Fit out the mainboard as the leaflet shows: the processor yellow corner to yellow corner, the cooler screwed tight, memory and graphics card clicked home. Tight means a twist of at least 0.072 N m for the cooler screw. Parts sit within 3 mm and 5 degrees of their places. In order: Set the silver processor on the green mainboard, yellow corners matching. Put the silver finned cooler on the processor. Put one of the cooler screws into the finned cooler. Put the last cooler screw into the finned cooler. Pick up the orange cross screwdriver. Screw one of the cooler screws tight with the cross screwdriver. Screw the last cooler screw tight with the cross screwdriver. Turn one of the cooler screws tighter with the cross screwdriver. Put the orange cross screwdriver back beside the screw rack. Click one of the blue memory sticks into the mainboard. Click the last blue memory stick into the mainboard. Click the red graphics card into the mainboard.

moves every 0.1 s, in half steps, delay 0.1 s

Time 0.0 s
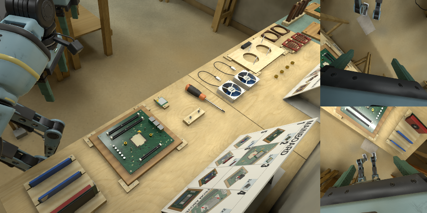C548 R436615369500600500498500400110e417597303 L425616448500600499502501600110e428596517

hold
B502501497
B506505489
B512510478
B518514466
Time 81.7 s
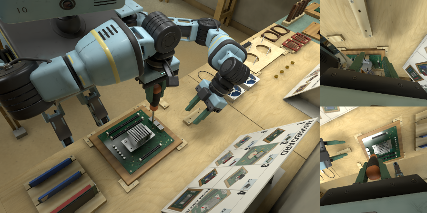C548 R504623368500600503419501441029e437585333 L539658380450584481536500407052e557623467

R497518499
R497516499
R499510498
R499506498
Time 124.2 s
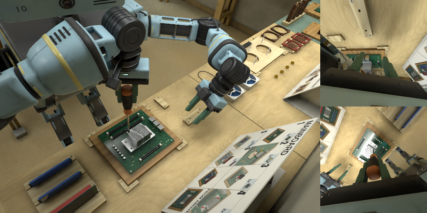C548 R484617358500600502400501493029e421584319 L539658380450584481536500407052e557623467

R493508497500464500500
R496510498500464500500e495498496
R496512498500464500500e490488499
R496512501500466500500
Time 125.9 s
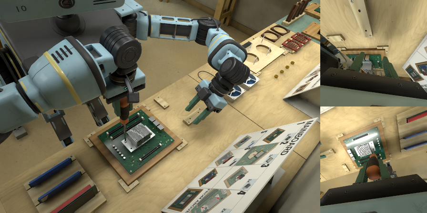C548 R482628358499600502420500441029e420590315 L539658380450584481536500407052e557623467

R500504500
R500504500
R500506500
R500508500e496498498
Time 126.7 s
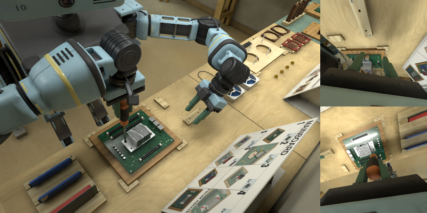C548 R482630358499600502419500441029e419590315 L538658380450584481536500407052e557622467

hold
R500504500
hold
hold
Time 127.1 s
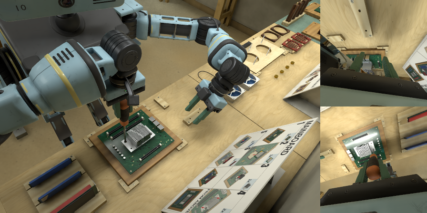C548 R482630358499600502419500441029e420590315 L538658380450584481536500407052e557622467

R500504500500522500500
R502504499500548500500
R501504497500574500500
R501504497500594500500e483476504
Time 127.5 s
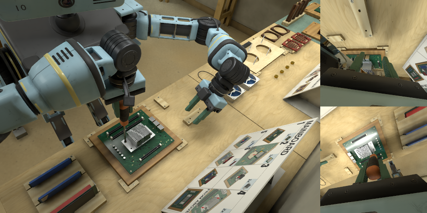C548 R482630358499600502411500455029e419590315 L538658380450584481536500407052e557622467

R501504497499606498500
R500504500499608498500
R502504499497606499500e488470511
R502506499498606501500
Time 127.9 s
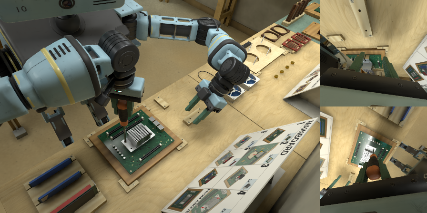C548 R482630357501600503403500526029e416585316 L538658380450584481536500407052e557623467

R502506499500608500500e488466515
R502506499497608499500
R502506499497606499500
R502506499497606499500
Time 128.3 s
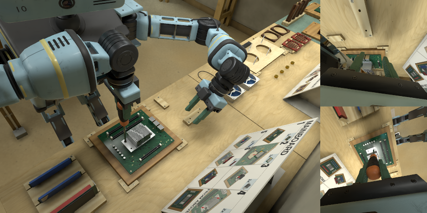C548 R482630357502600501450500587029e414578319 L538658380450584481536500407052e557623467

R502506499499604498500e491464523
R502504499499604498500e495474518
R502504499498604501500e501490509
R502504499498602501500e506504501
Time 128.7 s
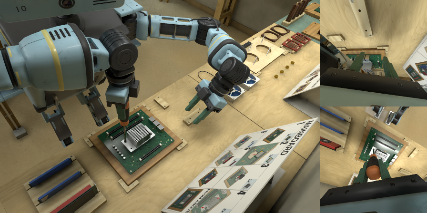C548 R482630357502600499524500597029e412571323 L538658380450584481536500407052e557623467

R502504499500602500500e504502502
R500504500499602498500e506502501
R500504500499602498500e507510496
R502504499500604500500e509518489
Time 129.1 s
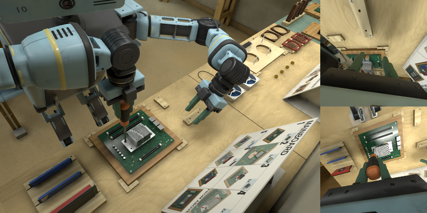C548 R482630358501600498584500554029e413572323 L538658380450584481536500407052e557623467

R502504499500590500500e511524488
R502504499500568500500e508518490
R500504500500542500500
hold
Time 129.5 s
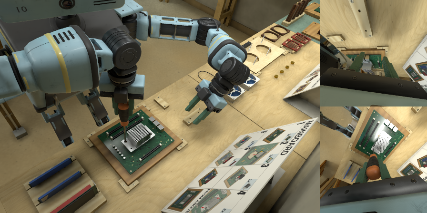C548 R482630358499600498600501493029e415575321 L538658380450584481536500407052e557623467

R500504500
R502504499500500500500
hold
R500502500
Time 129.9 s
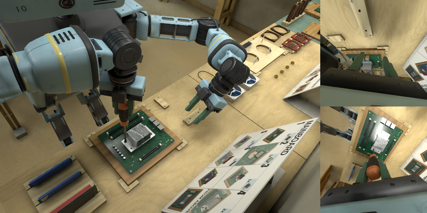C548 R482630358499600498599501485029e415575322 L538658380450584481536500407052e557623467

R498496501
R499492498500498500500
R499488498
R500490500500484500500
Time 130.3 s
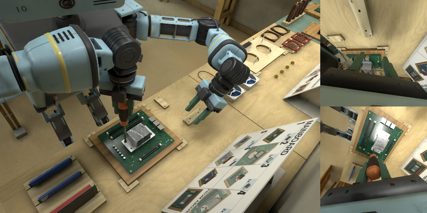C548 R482629358499600498599501485029e415575322 L539658380450584481536500407052e557623467

R501494502500462500500
R501500502500434500500
R500500500500410500500
R500500500500398500500
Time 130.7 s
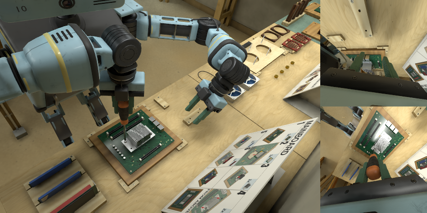C548 R482628358499600498599501512029e415577320 L539658380450584481536500407052e557623467

R500500500500396500500
R500500500500396500500
R500500500500394500500
R500500500500394500500e505524489
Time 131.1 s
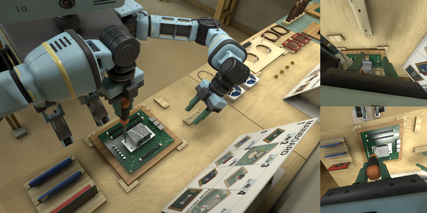C548 R482628358501600498563501578029e417584317 L539658380450584481536500407052e557623467

R500500500500394500500
R500500500500396500500
R500502500500394500500
R500500500500394500500
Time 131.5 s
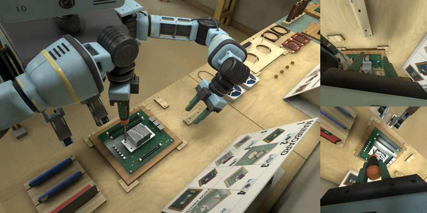C548 R482628357502600499490501599029e419590315 L538658380450584481536500407052e557623467

R500500500500394500500e505516497
R500500500500394500500e498498501
R500498500500396500500
R501498502500396500500e503498501
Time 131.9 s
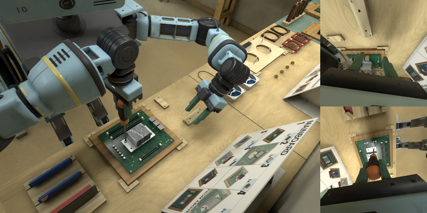C548 R482628357502600501422501563029e420593314 L539658380450584481536500407052e557623467

R500500500501394502500e501494502
R500500500500394500500e498490504
R499504498500394500500e499498503
R499498498500394500500e503500501
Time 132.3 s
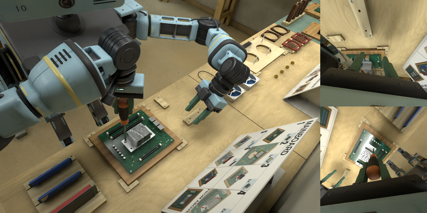C548 R482628358500600503400501490029e420593314 L539658380450584481536501407052e557623467

R500498500500394500500e502494503
R501500502500394500500e499486506
R501502502500396500500e501490504
R501498502500410500500e499488506
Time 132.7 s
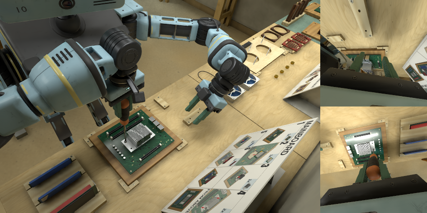C548 R482629358498600502437501423029e420591315 L538658380450584481536501407052e557623467

R500500500500430500500e496486505
R499500498500458500500
R499502498
R500508500
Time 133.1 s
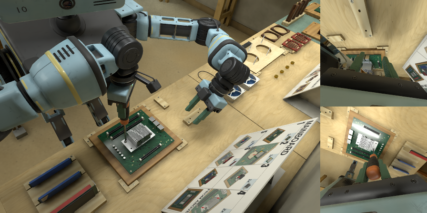C548 R482628358498600501484501401029e420589316 L539658380450584481536500407052e557623467

R500506500
R500506500
R502506499
hold
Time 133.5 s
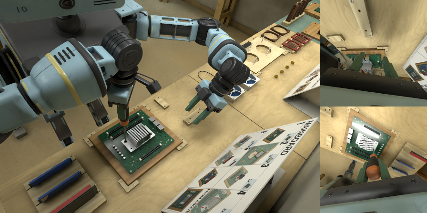C548 R482630358498600501485501401029e420590315 L539658380450584481536500407052e557623467

hold
hold
R500504500499520498500
R500504500499546498500
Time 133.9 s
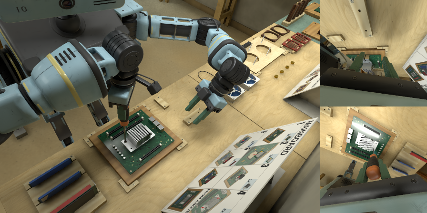C548 R482630358497600501485501401029e420590315 L538658380450584481536500407052e557623467

R500504500499574498500e489480502
R500504500499596498500
R502504499499606498500
R502504499500606500500e486474507
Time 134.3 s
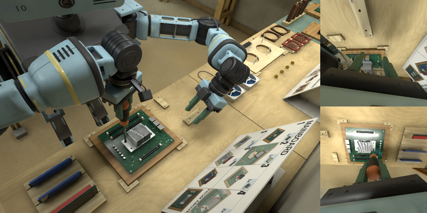C548 R482630358498600502439500421029e418587316 L538658380450584481536500407052e557622467

R502504499500606500500
R502504499499608498500
R500504500499608498500e484466513
R500504500499606498500
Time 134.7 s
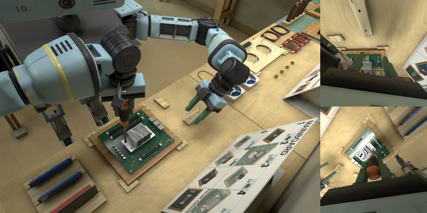C548 R482630358500600503401500487029e416581318 L538658380450584481536500407052e557623467

R500504500499606498500
R502504499500606500500e489466519
R502504499500606500500
R501504502497606499500
